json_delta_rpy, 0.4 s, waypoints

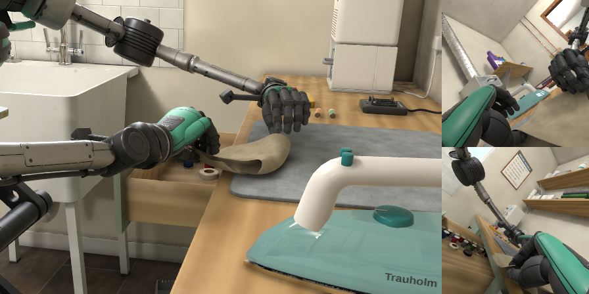R 453 74 205, 27 68 -68, 25 64 73, 0, tips 13 35 125, 17 50 125, 4 50 126, -13 48 122, -27 48 110. L 595 127 227, 15 -80 -59, -10 58 -81, 34, tips 15 -22 124, 21 -71 125, 4 -71 125, -13 -71 122, -27 -74 109. Camera 607 -720 471, -13 94 -31, 99 15 3

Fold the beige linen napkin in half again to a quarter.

{"right": {"thumb": {"thumb_x": 3.9, "thumb_y": 25.4, "thumb_z": -9.7}, "index": {"index_x": 2.3, "index_y": -13.8, "index_z": -5.6}, "middle": {"middle_x": 0.6, "middle_y": -7.6, "middle_z": -3.9}, "ring": {"ring_x": 0.2, "ring_y": -1.1, "ring_z": -0.5}, "little": {"little_x": 0.1, "little_y": 0.0, "little_z": 0.0}}, "left": {"position": {"x": -0.8, "y": 3.4, "z": -3.2}, "grip": 0.24, "thumb": {"thumb_x": 0.0, "thumb_y": -3.9, "thumb_z": 0.0}, "index": {"index_x": 0.0, "index_y": 6.4, "index_z": 0.0}, "middle": {"middle_x": 0.0, "middle_y": 8.1, "middle_z": 0.0}, "ring": {"ring_x": 0.0, "ring_y": 9.6, "ring_z": 0.0}, "little": {"little_x": 0.0, "little_y": 8.0, "little_z": 0.0}}}
